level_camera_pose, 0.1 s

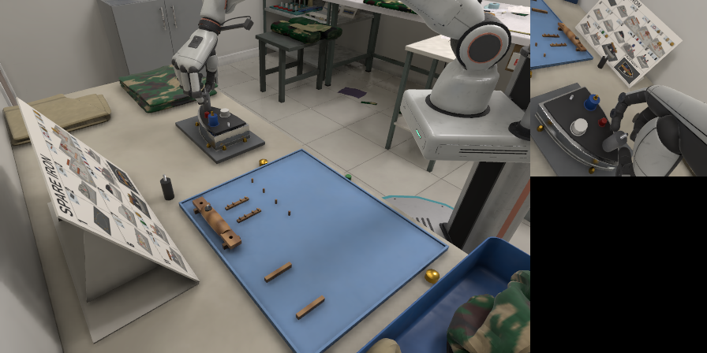R -192 454 964, 0 100 0, -56 0 -83, 6, tips 8 47 154, 41 84 156, 9 64 99, -14 59 87, -31 58 79. Base. Camera 551, -1 61 79, 100 2 0
R452613491500600500444500417006t500500500i500500500m500500500r500500500l500500500 B500500500

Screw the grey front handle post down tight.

R452613491500600500444500417000t505509498i495492497r500500499l501500500
